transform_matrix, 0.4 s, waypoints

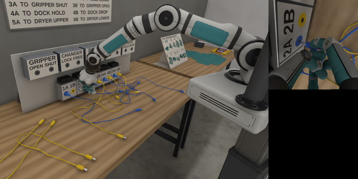R 712 428 68, 40 9 -91, -86 39 -34, 28, tips 0 29 99, 7 -8 144, 16 22 108, -6 8 144, 14 5 118. Base. Camera -252 791 593, 71 -54 -45, -57 -82 9
matrix: -0.322 -0.859 0.398 0.712 -0.918 0.386 0.092 0.428 -0.233 -0.336 -0.913 0.068; gripper: 0.028; thumb: 0.000 0.029 0.099; index: 0.007 -0.008 0.144; middle: 0.016 0.022 0.108; ring: -0.006 0.008 0.144; little: 0.014 0.005 0.118
base: 0.000 0.000 0.000

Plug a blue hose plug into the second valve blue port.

matrix: -0.321 -0.859 0.399 0.718 -0.918 0.386 0.092 0.429 -0.233 -0.337 -0.912 0.068; gripper: 0.026; thumb: 0.000 0.028 0.100; index: -0.007 0.003 0.133; ring: 0.005 -0.005 0.133; little: 0.016 0.005 0.116
